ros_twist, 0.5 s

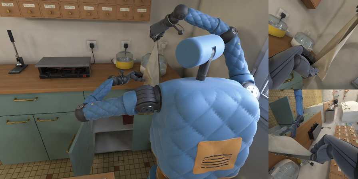R 487 111 1249, 70 -16 -70, 9 99 -14, 0, tips 16 39 125, 24 52 126, 6 49 126, -13 48 121. L 485 169 979, -25 -94 -24, -95 29 -13, 15, tips 17 -31 124, 25 -62 125, 6 -63 125, -14 -65 121. Camera -451 408 1462, 84 -16 -51, -16 -99 5

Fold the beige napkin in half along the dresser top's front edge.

right_twist: {linear: {x: 0.000, y: 0.000, z: 0.000}, angular: {x: 0.00, y: 0.00, z: 0.00}}
right_gripper: {position: 0.000}
right_thumb: {thumb_x: 0.000, thumb_y: 0.000, thumb_z: 0.000}
right_index: {index_x: 0.000, index_y: 0.000, index_z: 0.000}
right_middle: {middle_x: 0.000, middle_y: 0.000, middle_z: 0.000}
right_ring: {ring_x: 0.000, ring_y: 0.000, ring_z: 0.000}
left_twist: {linear: {x: 0.000, y: 0.000, z: 0.000}, angular: {x: 0.00, y: 0.00, z: 0.00}}
left_gripper: {position: 0.000}
left_thumb: {thumb_x: 0.000, thumb_y: -0.014, thumb_z: 0.000}
left_index: {index_x: -0.002, index_y: 0.021, index_z: -0.001}
left_middle: {middle_x: 0.000, middle_y: 0.019, middle_z: -0.001}
left_ring: {ring_x: 0.001, ring_y: 0.012, ring_z: 0.000}
